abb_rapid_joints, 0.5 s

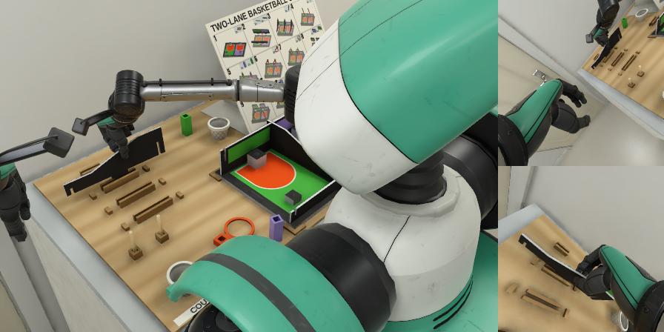R joints 90 4 -86 51 50 -70 50, 685 -6 91, 0 -14 -99, 100 0 0, 1, tips 15 38 124, 21 55 125, 4 54 125, -10 40 66, -22 39 60. L joints 78 84 -50 124 88 -74 21, 445 280 243, 0 0 -100, -94 34 -1, 24, tips 15 -27 124, 24 -67 125, 6 -66 125, -10 -40 66, -22 -40 59. Torso joints 255. Base. Camera -110 368 707, 57 -54 -62, -69 -72 0
T_ROB_R: MoveAbsJ [90.2,4.1,-85.5,50.9,49.8,-69.7,49.9], vmax, fine, tool0;
T_ROB_R: g_MoveTo 0.9;
T_ROB_R: Set_thumb [14.9,38.5,123.8];
T_ROB_R: Set_index [20.6,54.9,125.2];
T_ROB_R: Set_middle [3.5,53.7,124.8];
T_ROB_R: Set_ring [-10.1,40.0,65.6];
T_ROB_R: Set_little [-21.7,39.4,59.9];
T_ROB_L: MoveAbsJ [77.9,84.1,-49.9,123.9,87.8,-73.9,20.8], vmax, fine, tool0;
T_ROB_L: g_MoveTo 24.4;
T_ROB_L: Set_thumb [15.5,-27.0,124.3];
T_ROB_L: Set_index [23.8,-66.5,125.5];
T_ROB_L: Set_middle [6.4,-66.4,125.5];
T_ROB_L: Set_ring [-9.7,-40.5,66.2];
T_ROB_L: Set_little [-21.6,-39.5,59.3];
Set_torso [255.4];
Set_base [0.0,0.0,0.0];

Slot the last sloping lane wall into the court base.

T_ROB_R: MoveAbsJ [93.0,6.8,-83.2,55.5,50.9,-74.3,49.2], vmax, fine, tool0;
T_ROB_R: g_MoveTo 0.0;
T_ROB_R: Set_thumb [14.2,46.4,121.0];
T_ROB_R: Set_index [20.4,51.4,124.0];
T_ROB_R: Set_middle [3.9,50.4,122.9];
T_ROB_R: Set_ring [-10.2,40.1,65.4];
T_ROB_R: Set_little [-21.5,39.4,60.1];
T_ROB_L: g_MoveTo 24.5;
T_ROB_L: Set_thumb [15.3,-26.7,124.2];
T_ROB_L: Set_index [23.8,-66.4,125.4];
T_ROB_L: Set_middle [6.5,-65.9,125.5];
T_ROB_L: Set_ring [-9.7,-40.5,66.3];
T_ROB_L: Set_little [-20.7,-39.5,58.9];
Set_base [0.0,0.1,0.0];
